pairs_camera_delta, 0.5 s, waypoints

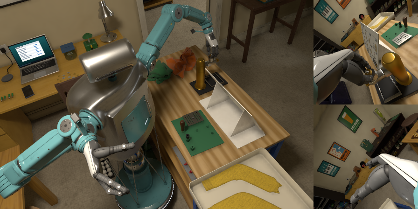R -79 167 653, 98 4 -19, -12 90 -41, 96, tips 15 -12 123, 21 106 124, 4 106 125. L 346 -317 1560, 11 67 73, -48 -61 63, 17, tips 16 -30 124, 24 -62 126, 6 -62 126. Base. Camera 1223, -11 -67 -73

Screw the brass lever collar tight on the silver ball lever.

R: position x=+0 y=+0 z=+0 | L: position x=+1 y=+0 z=+0 rotation rx=+3.9 ry=+22.8 rz=+24.8 grip=-17 thumb thumb_x=+1 thumb_y=-19 thumb_z=-6 index index_x=-2 index_y=+11 index_z=-4 middle middle_x=+0 middle_y=+10 middle_z=-5 | base forward=+0 left=+0 turn_left=+0.0
